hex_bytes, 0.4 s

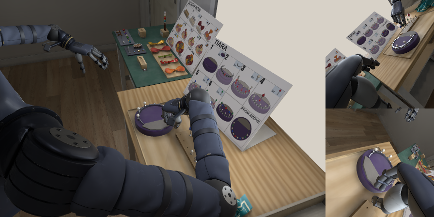R 41 650 656, 8 99 14, -70 -4 71, 17, tips 15 31 124, 23 62 125, 6 63 125, -10 40 66, -21 39 60. L -313 593 951, 34 94 -8, -91 35 22, 96, tips 15 12 123, 21 -106 124, 4 -106 125, -13 -107 122, -28 -104 102. Base. Camera 738, 0 66 75, 100 -1 0

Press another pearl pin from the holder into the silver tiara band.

8AF3D382B7B077868FD1B800800800800800800800800800800800800800800800800800800800800800000800800800800800800800800800800800800800800800800800800
